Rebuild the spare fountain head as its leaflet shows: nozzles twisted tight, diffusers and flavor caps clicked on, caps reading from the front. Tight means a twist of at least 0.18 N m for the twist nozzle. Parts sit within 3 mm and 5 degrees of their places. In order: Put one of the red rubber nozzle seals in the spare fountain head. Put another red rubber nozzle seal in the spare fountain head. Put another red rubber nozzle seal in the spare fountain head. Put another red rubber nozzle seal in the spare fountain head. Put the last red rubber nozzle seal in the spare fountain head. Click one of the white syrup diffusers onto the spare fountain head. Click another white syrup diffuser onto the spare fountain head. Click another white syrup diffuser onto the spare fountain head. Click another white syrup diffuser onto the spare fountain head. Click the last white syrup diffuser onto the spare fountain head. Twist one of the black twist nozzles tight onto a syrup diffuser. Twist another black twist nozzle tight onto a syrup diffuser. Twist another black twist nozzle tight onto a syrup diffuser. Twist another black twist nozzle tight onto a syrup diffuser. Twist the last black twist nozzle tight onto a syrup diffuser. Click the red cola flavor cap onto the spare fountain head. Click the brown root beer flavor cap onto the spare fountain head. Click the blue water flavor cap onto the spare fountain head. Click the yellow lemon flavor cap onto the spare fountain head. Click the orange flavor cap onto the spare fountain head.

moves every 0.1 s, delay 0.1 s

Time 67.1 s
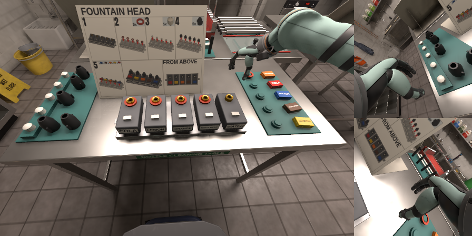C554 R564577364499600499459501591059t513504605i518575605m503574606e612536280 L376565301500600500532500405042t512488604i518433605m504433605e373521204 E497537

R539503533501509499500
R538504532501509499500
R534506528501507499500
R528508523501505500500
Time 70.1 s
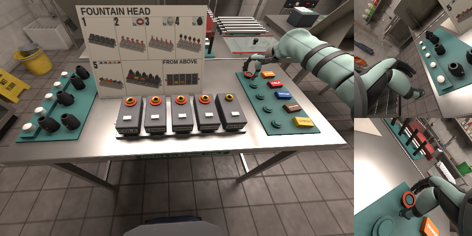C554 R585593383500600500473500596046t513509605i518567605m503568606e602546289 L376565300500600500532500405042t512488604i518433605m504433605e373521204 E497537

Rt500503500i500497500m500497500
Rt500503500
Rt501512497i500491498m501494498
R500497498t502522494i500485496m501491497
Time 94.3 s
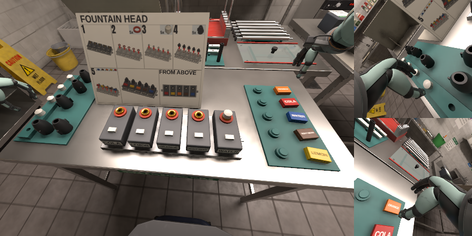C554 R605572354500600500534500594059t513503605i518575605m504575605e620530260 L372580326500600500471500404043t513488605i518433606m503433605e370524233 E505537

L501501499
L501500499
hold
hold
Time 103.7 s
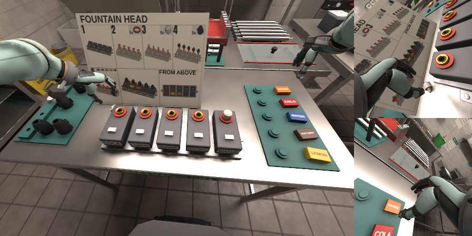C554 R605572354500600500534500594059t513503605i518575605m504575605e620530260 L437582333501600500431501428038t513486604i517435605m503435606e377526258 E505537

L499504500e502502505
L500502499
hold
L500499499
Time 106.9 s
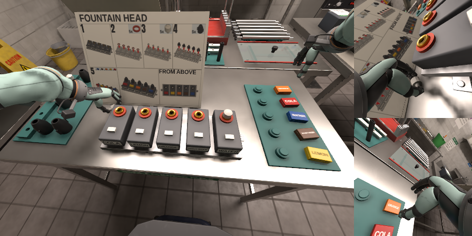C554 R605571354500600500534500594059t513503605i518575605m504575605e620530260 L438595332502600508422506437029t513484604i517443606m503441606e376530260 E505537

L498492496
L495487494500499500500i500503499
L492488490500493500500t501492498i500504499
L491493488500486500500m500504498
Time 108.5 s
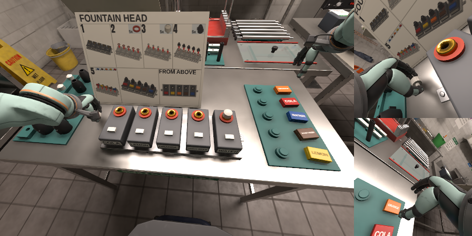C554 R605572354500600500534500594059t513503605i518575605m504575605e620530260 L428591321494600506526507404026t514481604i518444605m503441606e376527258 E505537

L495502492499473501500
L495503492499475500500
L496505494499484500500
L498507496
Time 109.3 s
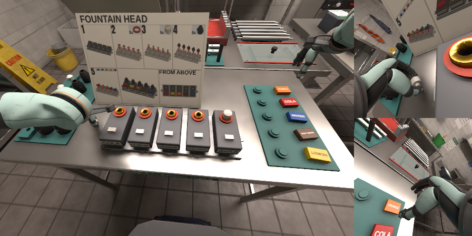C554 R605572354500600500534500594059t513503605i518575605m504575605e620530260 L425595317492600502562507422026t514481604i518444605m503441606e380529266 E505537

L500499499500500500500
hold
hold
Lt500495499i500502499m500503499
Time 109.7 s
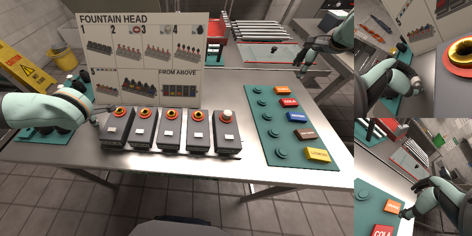C554 R605572354500600500534500594059t513503605i518575605m504575605e620530260 L425595317491600502562507422026t514481604i518444605m503441606e380529266 E505537

Lt500501500i500501500m500501500
Li500499500m500499500
Lt500501500i500498500m500498500
Lt500502500i500497500m500497500
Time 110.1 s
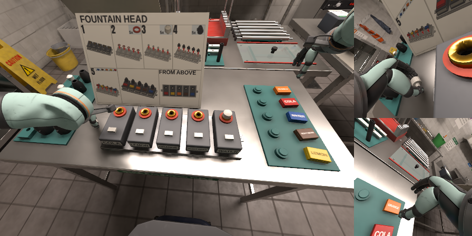C554 R605572354500600500534500594059t513503605i518575605m504575605e620530260 L425595317491600502562507422028t513483604i518443605m503441606e380529266 E505537

Lt500503500i500497500m500497500
L500499499t500507500i500491500m500493500
Lt500505500
Lt499503500
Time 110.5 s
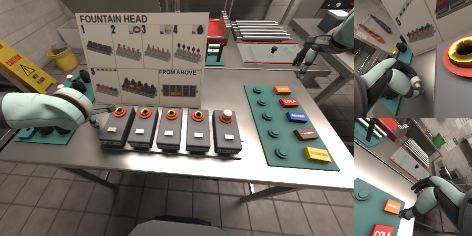C554 R605572354500600500534500594059t513503605i518575605m504575605e620530260 L425596317491600502562507422038t513487604i518437605m503436606e380529266 E505537

hold
hold
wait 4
Re498501503 Le497512500
Le496521499
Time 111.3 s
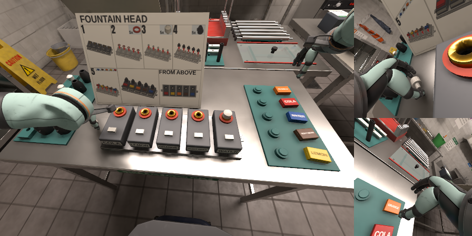C554 R605572354500600500534500594059t513503605i518575605m504575605e620530260 L425595317491600502562507422043t513489604i518433605m503433606e379531266 E505537

Le495524499
Le496524499
Le497524499
Le499527500
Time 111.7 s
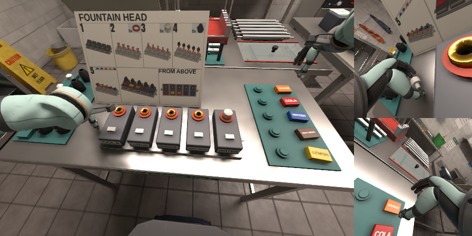C554 R605572354500600500534500594059t513503605i518575605m504575605e620530260 L425595317491600502562507422043t513489604i518433605m503433606e377541264 E505537

Le499531500
Le500533499
Le502536499
L500493499e503526500
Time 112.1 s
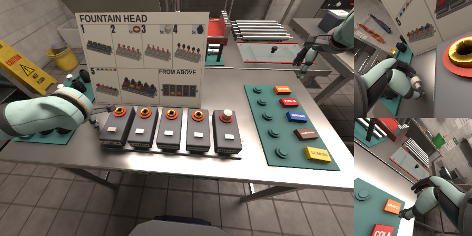C554 R605572354500600500534500594059t513503605i518575605m504575605e620530260 L425595317491600502562507422043t513489604i518433605m503433606e377554263 E505537

L500482498e502503502
L500475498501504498500e497493496
L500475498503513493500
L499478499505521490500
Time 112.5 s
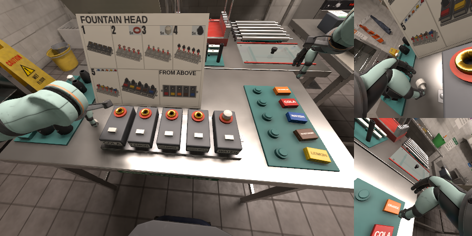C554 R605572354500600500534500594059t513503605i518575605m504575605e620530260 L425588317495600503558506419043t513489604i518433605m503433606e374554259 E505537

L498481499506526487500e485521459
L497483499505529485500e492541461
L495484500504529485500e500549470
L495486501502529484500e507544483
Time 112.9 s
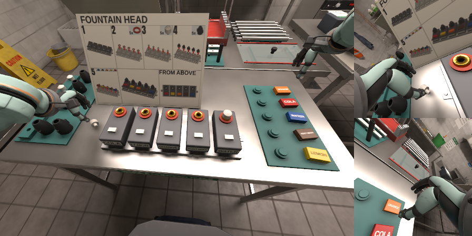C554 R605572354500600500534500594059t513503605i518575605m504575605e620530261 L425580317517598508522504403043t512489604i518433605m503433606e371568243 E505537

L496486501500529484500e509532495
L497486501498529484500e509520506
L497488502497528485500e508510513
L497496502495528486500e508505517
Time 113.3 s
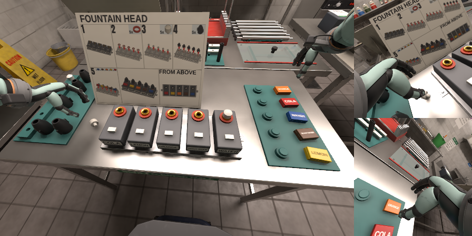C554 R605572354500600500534500594059t513503605i518575605m504575605e620530260 L424575317541591493479502402043t512489604i518433605m503433606e374577243 E505537

L498506502493528486500e510505522
L499513502491529487500e512505527
L500514502490529488500e512498530
L501514501491523491500e511495526
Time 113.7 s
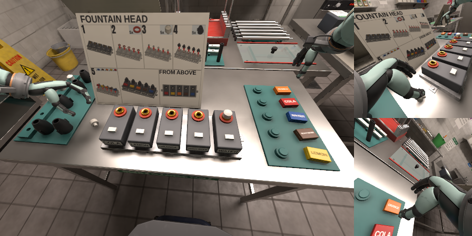C554 R605572354500600500534500594059t513503605i518575605m504575605e620530260 L424578318550578463439501420043t512489604i518433605m503433606e378578254 E505537

L501514500494515494500
L501512499497508497500
L501508499
L500504499
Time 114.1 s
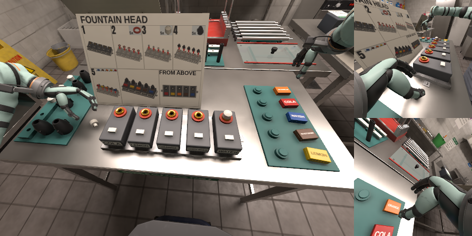C554 R605572354500600500534500594059t513503605i518575605m504575605e620530260 L424584318547570447424501435043t512489604i518433605m503433606e381578258 E505537

L500502499
hold
hold
hold
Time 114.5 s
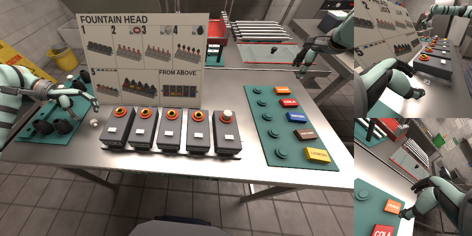C554 R605572354500600500534500594059t513503605i518575605m504575605e620530260 L424585318547571447425501434043t512489604i518433605m503433606e381579258 E505537

L499506498
L499513498
L499516498
L500516499
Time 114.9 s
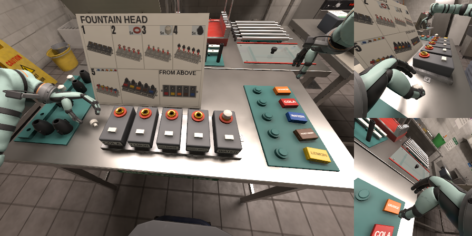C554 R605572354500600500534500594059t513503605i518575605m504575605e620530260 L423591318547570447425501434043t512489604i518433605m503433606e382582257 E505537

L500513499
L500510499
L500506499
L500504499
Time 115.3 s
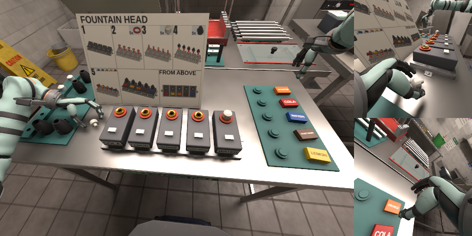C554 R605572354500600500534500594059t513503605i518575605m504575605e620530260 L423596318547570447425501434043t512489604i518433605m503433606e383584256 E505537

hold
hold
Lt500497500i500503500m500503500
L501500498t500491500i500508500m500509500
Lt500488500i500512500m500512500
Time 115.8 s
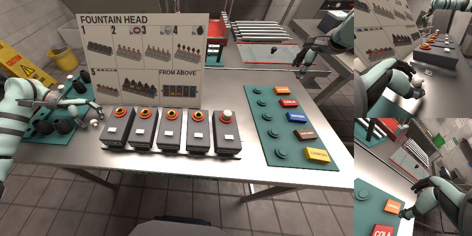C554 R605572354500600500534500594059t513503605i518575605m504575605e620530261 L423596318547571447425501434038t513486604i518436605m504434606e383585256 E505537

L500500499t500488500i500511500m500512500
Lt501491498i499506499m500503499
Lt502478492i499514495m500508497
Lt504466483i499523490m500512495
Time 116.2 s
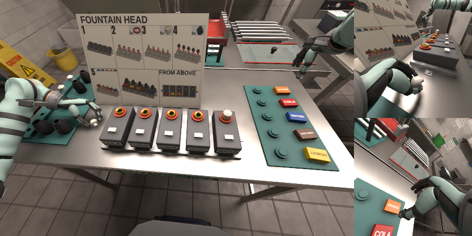C554 R605572354500600500534500594059t513503605i518575605m504575605e620530261 L423596318547571447425501434019t513476604i518444605m504443605e383585256 E505537

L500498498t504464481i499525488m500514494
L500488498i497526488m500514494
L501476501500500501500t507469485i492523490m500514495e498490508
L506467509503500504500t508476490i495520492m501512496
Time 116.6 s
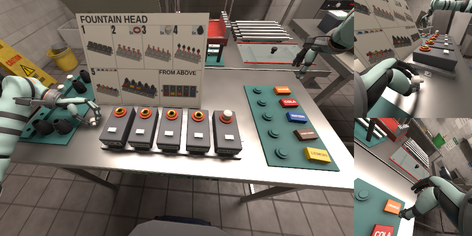C554 R605572354500600500534500594059t513503605i518575605m504575605e620530260 L424592318547571447425500434015t509473603i520446605m502444605e382582257 E505537

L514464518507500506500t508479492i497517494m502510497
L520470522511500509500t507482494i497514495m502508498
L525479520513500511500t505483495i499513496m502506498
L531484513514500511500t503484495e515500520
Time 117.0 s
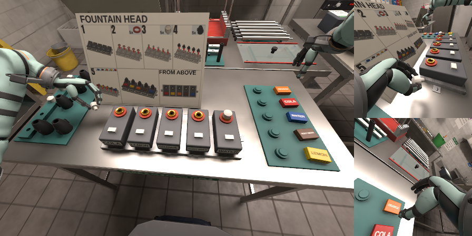C554 R605572354500600500534500594059t513503605i518575605m504575605e620530260 L431580327536583458424499435017t513475604i520445605m503446605e385575267 E505537

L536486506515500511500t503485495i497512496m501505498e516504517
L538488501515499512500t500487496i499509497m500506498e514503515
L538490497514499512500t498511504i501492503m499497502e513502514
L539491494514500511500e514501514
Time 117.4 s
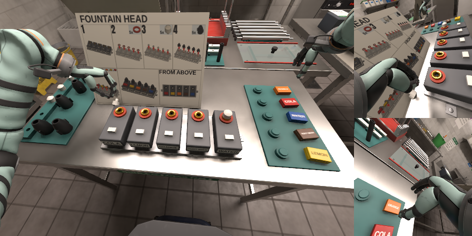C554 R605571354500600500534500594059t513503605i518575605m504575605e620530260 L447576329519595477425499434000t514464601i517453603m504451603e391576273 E505537

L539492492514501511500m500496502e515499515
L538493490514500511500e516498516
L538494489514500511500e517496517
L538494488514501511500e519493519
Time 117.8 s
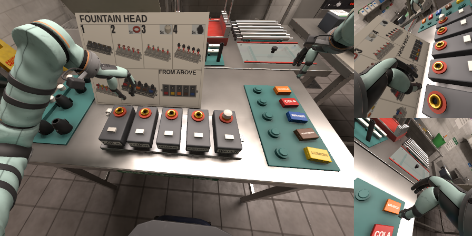C554 R605572354500600500534500594059t513503605i518575605m504575605e620530260 L463573326501600498425500434014t513474605i518447605m503447605e397574280 E505537

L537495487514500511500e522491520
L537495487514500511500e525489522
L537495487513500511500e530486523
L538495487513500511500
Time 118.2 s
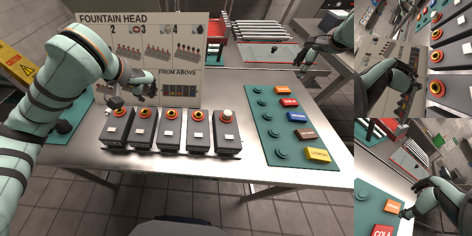C554 R605572354500600500534500594059t513503605i518575605m504575605e620530260 L480572322483597519425500434015t513474605i518447605m504447605e407567290 E505537

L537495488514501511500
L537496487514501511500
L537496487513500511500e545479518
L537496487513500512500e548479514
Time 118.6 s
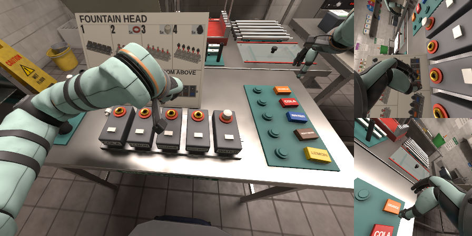C554 R605572354500600500534500594059t513503605i518575605m504575605e620530260 L496570318466586539425500434015t513474605i518447605m504447605e425557299 E505537

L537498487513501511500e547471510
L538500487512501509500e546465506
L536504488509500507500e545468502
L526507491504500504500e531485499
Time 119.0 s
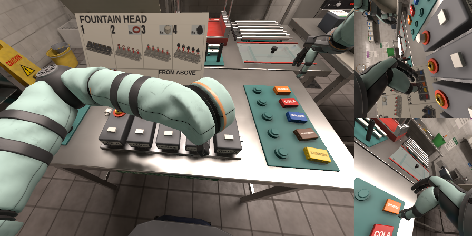C554 R604572354500600500534500594059t513503605i518575605m504575605e619530260 L512571314454571553425500434015t513474605i518447605m504447605e446541303 E505537

L514509494
L504507496
L499505498
L499503499
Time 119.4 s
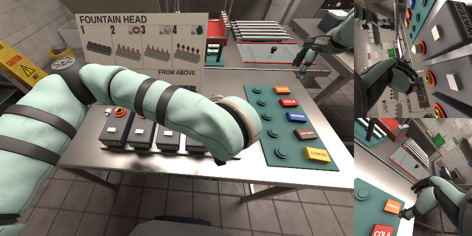C554 R604572354500600500534500594059t513503605i518575605m504575605e619530260 L516575313453571553425500434015t513474605i518447605m504447605e450542302 E505537

L499501499
L499500498
hold
hold
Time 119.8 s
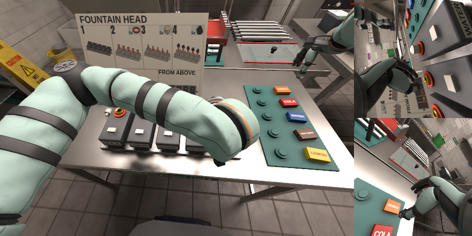C554 R604572354500600500534500594059t513503605i518575605m504575605e619530260 L516576313454571553424500434015t513474605i518447605m504447605e450543302 E505537

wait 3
L498498499
hold
L498498498
hold
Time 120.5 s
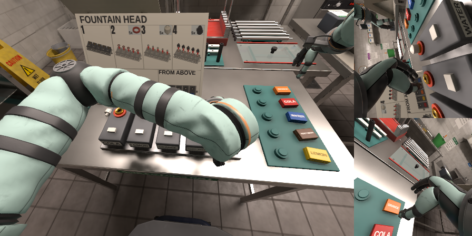C554 R604572354500600500534500594059t513503605i518575605m504575605e619530260 L516576313454571553424500434015t513474605i518447605m504447605e450543302 E505537

hold
L489499501500500499500t500502500i500498500m500498500
L477499503499498498500t500508500i500493500m500492500
L465499506495495495500t500513500i500487500m500487500
L458498508492492493500t500512500e455508498
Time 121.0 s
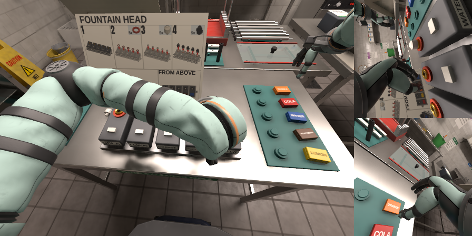C554 R604572354500600500534500594059t513503605i518575605m504575605e619530260 L509576314454573551426500433022t513478605i518443606m503443605e440543303 E505537

L456499509491490492500m500493500e452510495
L456499509491489491500e451509491
L455499509491489490500e450510487
L455499509492489489500
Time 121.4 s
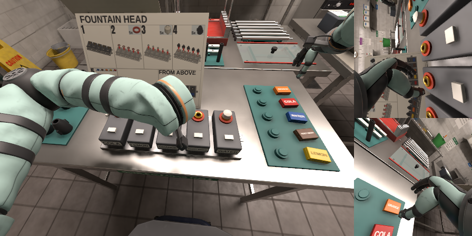C554 R604572354500600500534500594059t513503605i518575605m504575605e620530260 L490576318459585534437500423041t513488605i518434606m503434605e418547298 E505537

L455499509493489489500
L455499509493489489500
L455499508493489489500
L454499509493489489500e458507467
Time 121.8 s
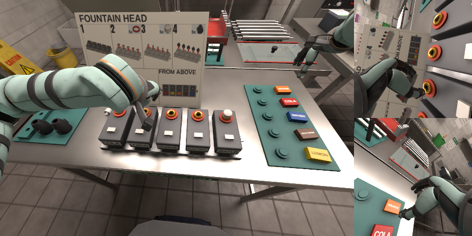C554 R605571354500600500534500594059t513503605i518575605m504575605e620530260 L471577321471594517450501413042t513488605i518433606m503434605e396549287 E505537

L454500509494490488500
L455500508495490488500
L455501508495489488500
L456502509496489488500
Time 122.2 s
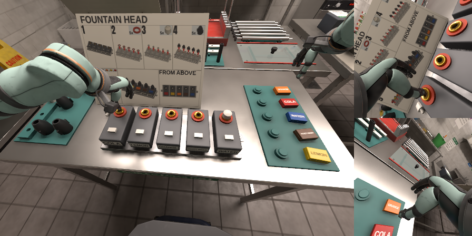C554 R605572354500600500534500594059t513503605i518575605m504575605e620530260 L452578325487599505465500406042t513488605i518433606m503434605e380549270 E505537

L459505508497492491500
L465507506498495494500
L477509503500497497500
L488509501
